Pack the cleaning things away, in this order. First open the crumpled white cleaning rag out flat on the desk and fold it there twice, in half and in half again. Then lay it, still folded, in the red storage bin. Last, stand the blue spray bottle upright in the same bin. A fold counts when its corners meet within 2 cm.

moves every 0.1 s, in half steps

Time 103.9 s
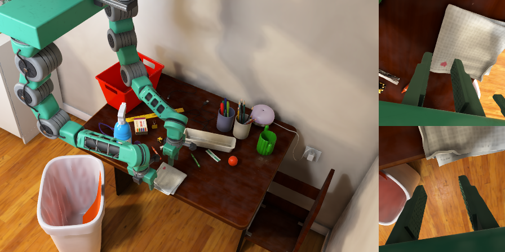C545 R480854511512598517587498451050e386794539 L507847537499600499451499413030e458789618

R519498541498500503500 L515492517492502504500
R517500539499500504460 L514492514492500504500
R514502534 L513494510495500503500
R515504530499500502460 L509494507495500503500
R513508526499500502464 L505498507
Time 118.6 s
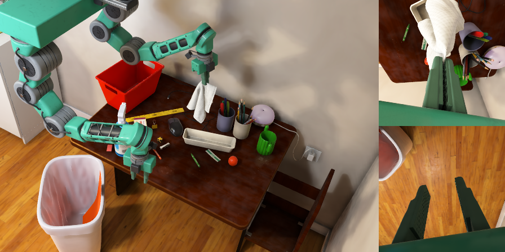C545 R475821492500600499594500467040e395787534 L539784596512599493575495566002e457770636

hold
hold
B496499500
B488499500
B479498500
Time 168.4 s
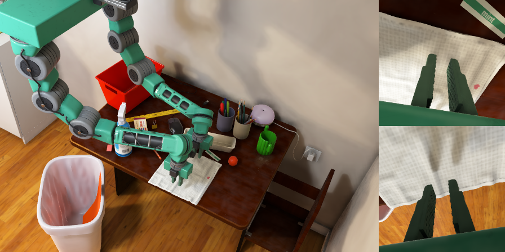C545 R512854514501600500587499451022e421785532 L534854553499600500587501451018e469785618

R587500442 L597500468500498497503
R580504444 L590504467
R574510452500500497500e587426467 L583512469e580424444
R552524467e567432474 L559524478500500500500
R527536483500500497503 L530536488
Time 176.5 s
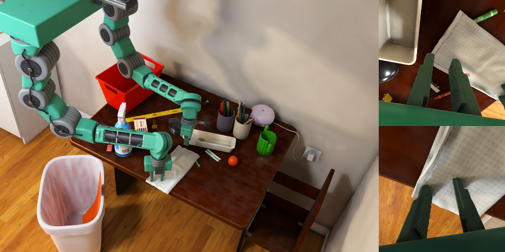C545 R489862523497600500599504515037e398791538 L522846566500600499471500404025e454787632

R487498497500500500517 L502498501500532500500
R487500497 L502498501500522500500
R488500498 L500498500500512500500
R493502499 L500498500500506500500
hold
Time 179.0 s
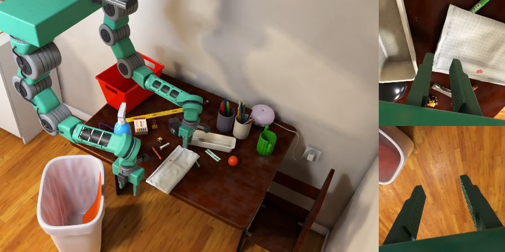C545 R465826483499600499587500451054e391786536 L522851567497600495450494414025e454788633

L498516499500502500500
L498528499
L500536500
L501538498
L500538500
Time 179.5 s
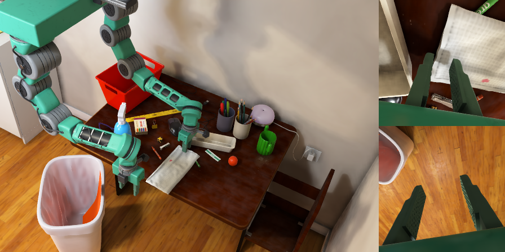C545 R465826483499600499587500451054e391786536 L522859566497600495449494414025e454789633

L500534500500500500489
L500522500
L501510498500500500475
L499510502
L497510500
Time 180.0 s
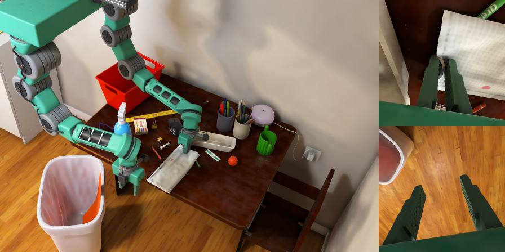C545 R465826483499600499587500451054e391786536 L522863566497600495449494414011e455789632

L498508503
L498508503
hold
hold
L493486499
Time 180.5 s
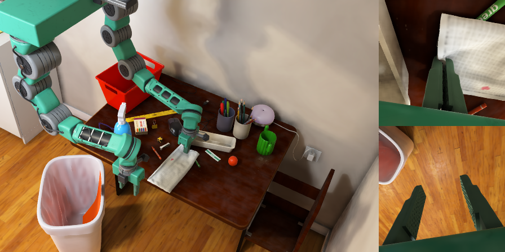C545 R465826483499600499587500451054e391786536 L523864566497600495449494414003e455789632

L489466494
L485448480504502498500
L482444471507504495500
L482454471507504495500
L483470479505504497500
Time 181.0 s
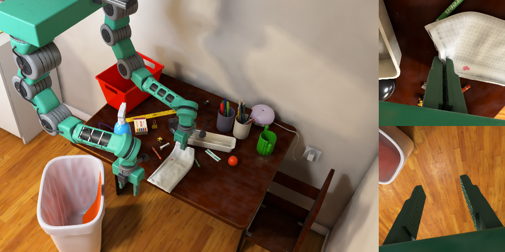C545 R465826483499600499587500451054e391786536 L518852561499600498447498415003e454788631

L492484488
L498494496
hold
hold
hold
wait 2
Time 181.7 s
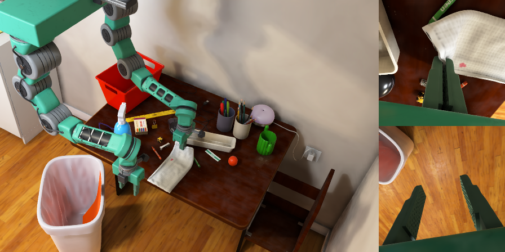C545 R465826483499600499587500451054e391786536 L517850560500600500446500416003e454787630

L494482488505500497500
L487466474512500494500
L476458456517498491500
L468466444520498488500
L460482435520500488500
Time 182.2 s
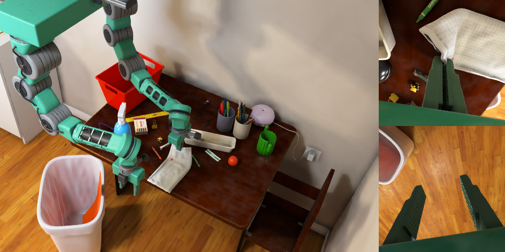C545 R465826483499600499587500451054e391786536 L513843552507599511447512416003e456785623

L457500432519500489500
L460514435515500491500
L462522439512500492500
L465530444512500492500
L468534447511500493500
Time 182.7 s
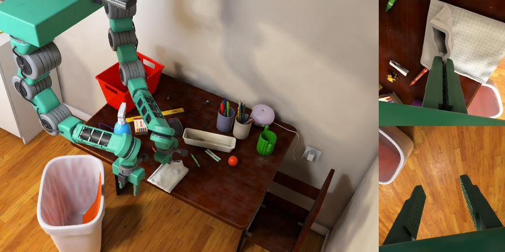C545 R465826483499600499587500451054e391786536 L502847535515596525449529419003e457780607

L472534452509500495500
L472534458507500495500
L477532464505502497500
L481528469504502495500
L484522475501500498500
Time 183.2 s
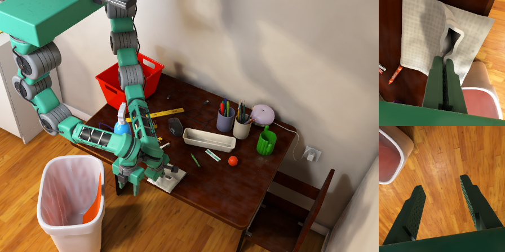C545 R465826483499600499587500451054e391786536 L496856524520593532450537422003e458774592

L491516485
hold
hold
hold
hold
hold
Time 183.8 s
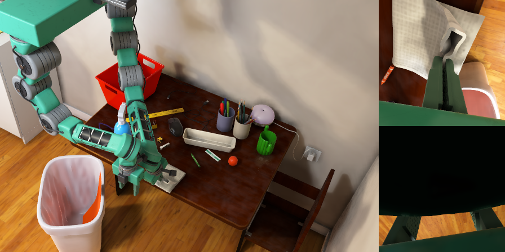C545 R465826483499600499587500451054e391786536 L495858522519593532451537421003e458773590

hold
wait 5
R497506488 L498504499496500502500
R493510477 L497506495492500504500
R491514470 L497510495491500505500
R489514468501500498500 L497510495491500505500
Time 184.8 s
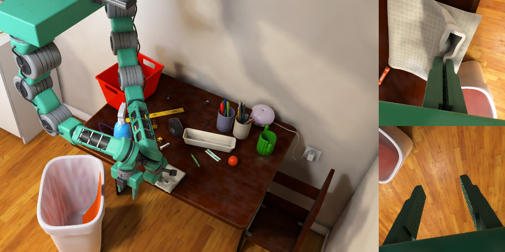C545 R464828479499600500587500451054e391786535 L494859522517595527450532420003e458774592

R491512473 L498508496491500505500
R495510478 L498506496492500504511
R497506488 L498502496
L497500495
L497498495
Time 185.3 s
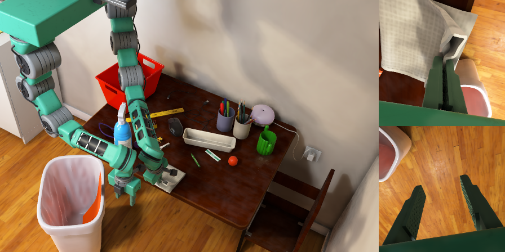C545 R463830474500600500587500451054e392787534 L494860520514596522449527418004e458776594

L498496499499500502500
L498480496495500503500
L498462496489500507500
L508450506484500510500
L521446522480500512505
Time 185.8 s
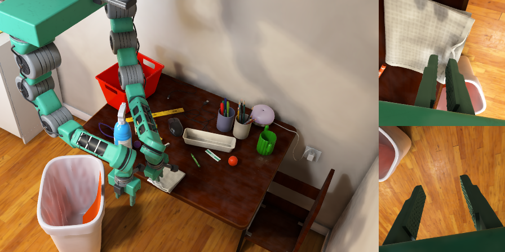C545 R463830474500600500587500451054e392787534 L494853520510598515448518417014e457778600

L531452535480500512500
L536458539483500512506
L529472531487500510500
L521480519491500505500
L508492512
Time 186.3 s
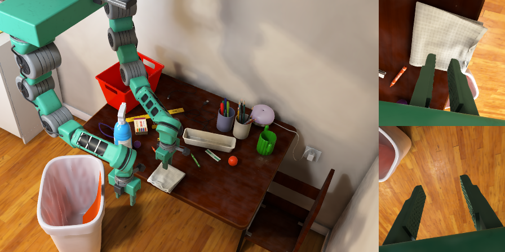C545 R463830474500600500587500451054e392787534 L501843528501600500447501415020e458783612

hold
L500500500
hold
R502500504500500500504 L502500501500500500503
R512508517500502500500 L505500509499500502500
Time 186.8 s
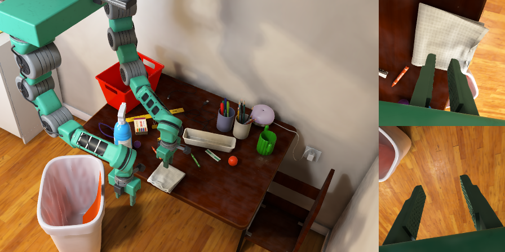C545 R463830474500600500587500451054e392787534 L501843528501600500447500415020e458783613

R525516536500502500511 L512498520499500502505
R540524555500502500500 L519498531499500502500
R552530570500502500518 L524496537499500502504
R559536577500504500500 L528496542498500503500
R560536581500504500525 L529496544498500503504
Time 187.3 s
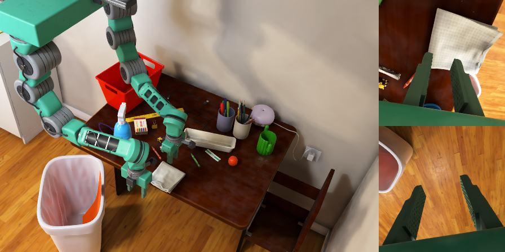C545 R472836487500600500586500449054e393789535 L506842535499600499447498415028e458784618

R562536583500504500500 L528496545
R560534581501504498528 L526494544499500502503
R557536579 L526494541497500500500
R555538575501502498513 L524498540498500503500
R541542558500502500500 L518498529499500502500
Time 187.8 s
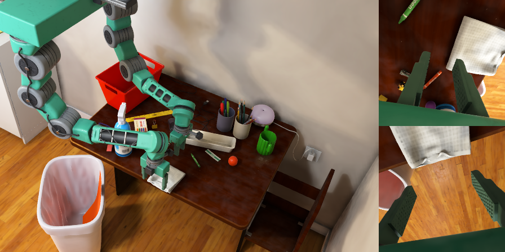C545 R489847510499600500584501446088e399790536 L514841548497600496447495415035e457786624

R527542537 L512498514
R512542520 L503500505500500500500
R507536511
R505534507
R505530507
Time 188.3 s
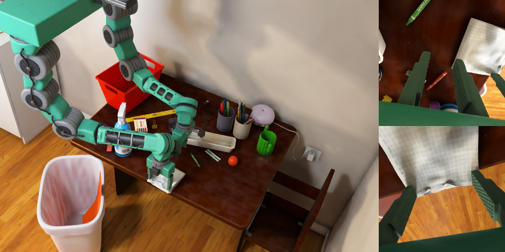C545 R494857516499600500584501446088e402791537 L515840550497600496447495415035e457786625

R502518504
R499504502
R500480500
R497458498500500500495
R488436483500496500500
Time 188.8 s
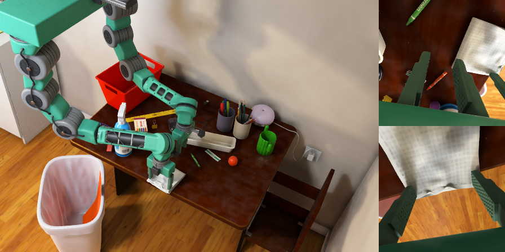C545 R494855517500600500584500446088e402791537 L515840550497600496447495415035e457786625

R475428467500492500488
R463426450500488500500 L500500500
R455426441500484500481
R451426436502482501500
R453430437502484501484
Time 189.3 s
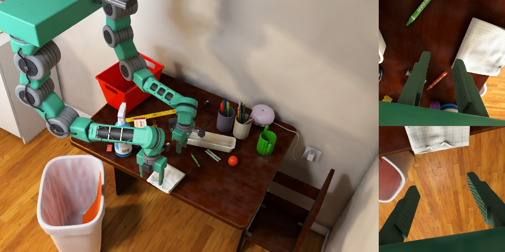C545 R484836504500600500590500456070e397789536 L515840550497600496447495415035e457786625

R458434441499484502500
R460440448499486502500
R470456461499490502500
R481472472499494502500
R490486487500496503500
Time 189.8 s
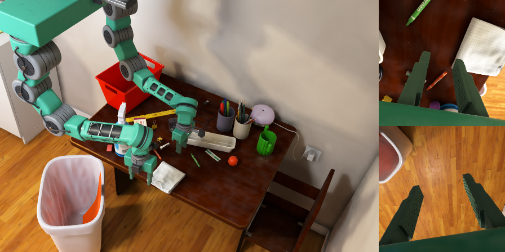C545 R476823493500600500594500466063e395785535 L515840550497600496447495415035e457786625

R497494495502498501497
R500500500500500500500
hold
R500500500
hold
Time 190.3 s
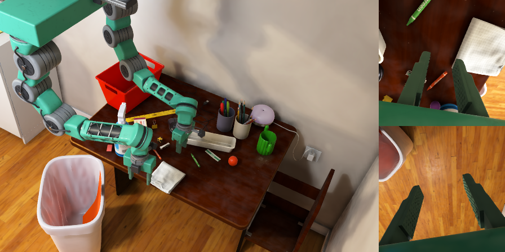C545 R475821492500600500594500467060e395785535 L515840550497600496447495415035e457786625

hold
hold
L490516484498502499500
L481534467497502495500
L469552452496502492500
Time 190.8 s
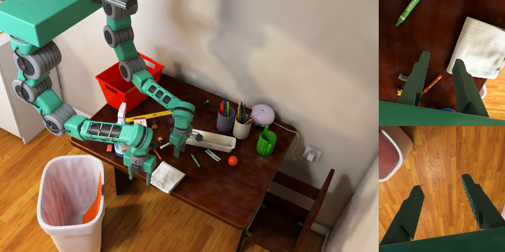C545 R475821492500600500594500467060e395785535 L513845546499600495446495416035e457787625

L466562447496504492500
L472564458495504493500
L484560472
L493550489
L498540496498500499494
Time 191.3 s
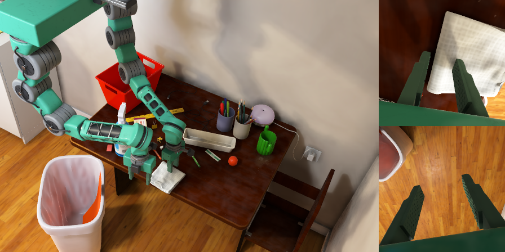C545 R475821492500600500594500467060e395785535 L507859538503600493444495417035e456789622

Re497490500 L498524496e499506502
L497510495497500500486
L495506493496500502500
L494508495496500502480
L495508493496500502500
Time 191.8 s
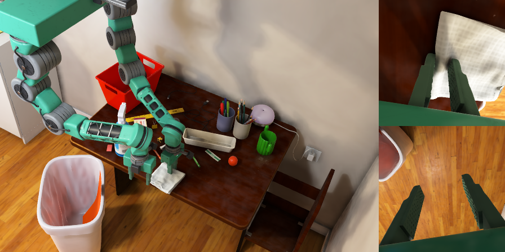C545 R475821492500600500594500467060e395783535 L506863536502599489444492418017e456789622

L495506493496500505490
L494506495498500503493
L495506496499500502494
L494504498
L496504499
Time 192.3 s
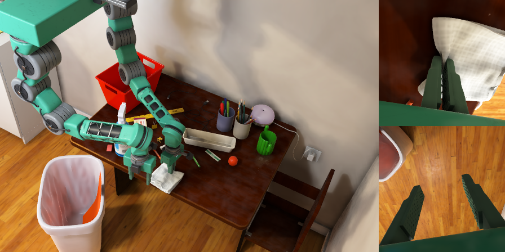C545 R475821492500600500594500467060e395783535 L506863534500599487444490418005e456790622

hold
hold
L497486498500500500490
L494468495501500498500
L493450489507500495500
